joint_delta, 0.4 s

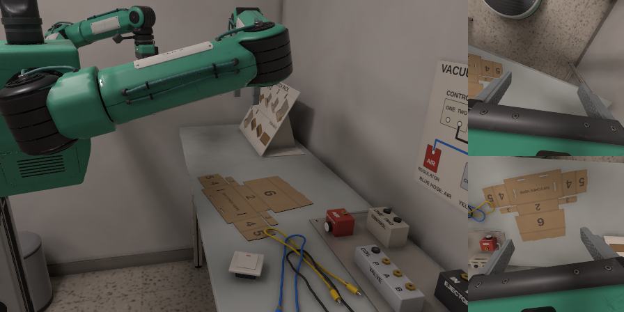R joints 104 14 -87 84 -78 98 -109, 594 12 319, 0 0 -100, 1 100 0, 110. L joints 146 79 -123 129 112 -102 49, 385 381 327, 0 0 -100, 0 100 0, 110. Torso joints 682. Base. Camera 117 -922 541, 40 84 -36, 91 -42 1

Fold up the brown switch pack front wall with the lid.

R474506473491478469628500 L424440484513457605535484 B500500500
